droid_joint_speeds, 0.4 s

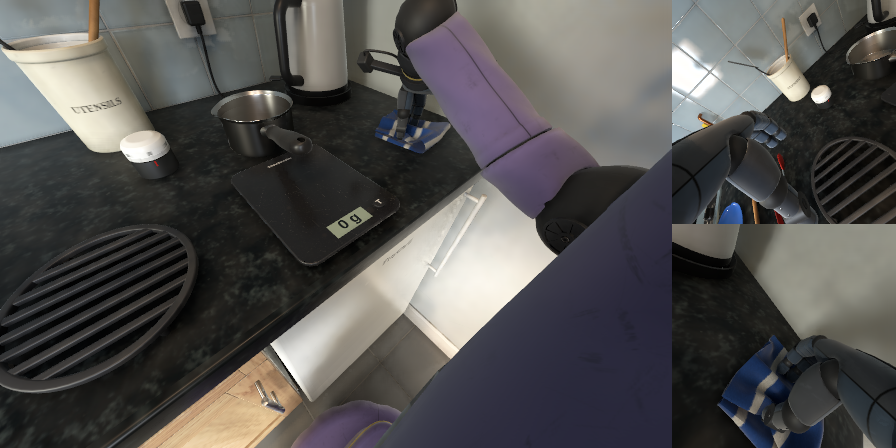R joints 21 13 11 96 -22 -94 50, 479 -470 18, -1 -1 -100, 35 -94 0, 42, tips 17 12 106, 26 70 106, 7 70 106. L joints 100 34 -101 122 -126 82 -87, 456 104 183, 0 0 -100, -100 0 0, 83, tips 17 11 104, 26 -92 107, 7 -92 107. Torso joints 430. Head -40 48. Camera 205 -51 247, 51 -43 -74, -64 -77 0

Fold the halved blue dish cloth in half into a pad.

[-0.03, 0.02, 0.00, 0.03, 0.12, 0.08, -0.12, 0.20, 0.000, -0.031, 0.000, 0.000, 0.029, 0.000, 0.000, 0.028, 0.000, 0.00, 0.00, 0.00, 0.00, 0.00, 0.00, 0.00, 0.00, 0.000, 0.000, 0.000, 0.000, 0.000, 0.000, 0.000, 0.000, 0.000, 0.000, 0.00, 0.00]
